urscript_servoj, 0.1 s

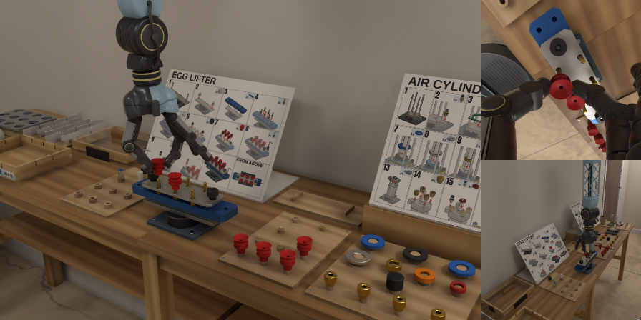R joints -8 66 -1 114 24 -2 21, 587 48 936, 4 -3 -100, 79 -61 5, 23, tips 0 -24 175, 30 98 175, 0 22 177, -30 108 170. Torso joints 874. Base. Camera -279 -722 1381, 79 50 -36, 53 -85 -1
servoj([-0.1326, 1.1600, -0.0235, 1.9811, 0.4187, -0.0404, 0.3587])
rq_move(217)
set_thumb([0.000, -0.024, 0.175])
set_index([0.030, 0.098, 0.175])
set_middle([0.000, 0.022, 0.177])
set_ring([-0.030, 0.108, 0.170])
set_torso([0.874])
set_base([0.000, 0.000, 0.0000])

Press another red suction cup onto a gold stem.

servoj([-0.1301, 1.1701, -0.0208, 1.9750, 0.4179, -0.0457, 0.3583])
rq_move(242)
set_thumb([0.000, 0.000, 0.164])
set_index([0.030, 0.096, 0.176])
set_middle([0.000, -0.016, 0.158])
set_ring([-0.030, 0.106, 0.171])
set_base([0.000, 0.000, 0.0002])
